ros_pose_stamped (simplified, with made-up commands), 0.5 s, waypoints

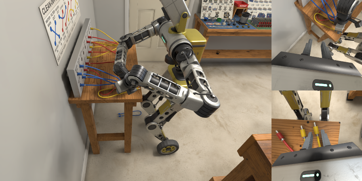R 292 81 808, -46 -10 -88, -20 98 0, 28. L 393 310 1014, 24 -51 -83, -90 -43 0, 31. Base. Camera 442 920 1590, -14 -71 -69, -99 15 4
right_pose: {position: {x: 0.2921, y: 0.0805, z: 0.8077}, orientation: {x: 0.095, y: -0.965, z: 0.026, w: 0.242}}
right_gripper: {position: 0.0285}
left_pose: {position: {x: 0.3928, y: 0.3100, z: 1.0140}, orientation: {x: 0.808, y: -0.510, z: 0.250, w: 0.157}}
left_gripper: {position: 0.0307}
base: {forward: 0.0000, left: 0.0000, turn_left: 0.000}

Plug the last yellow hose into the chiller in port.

right_pose: {position: {x: 0.2865, y: 0.0781, z: 0.7943}, orientation: {x: 0.095, y: -0.966, z: 0.024, w: 0.241}}
right_gripper: {position: 0.0004}
base: {forward: 0.0001, left: 0.0000, turn_left: 0.000}
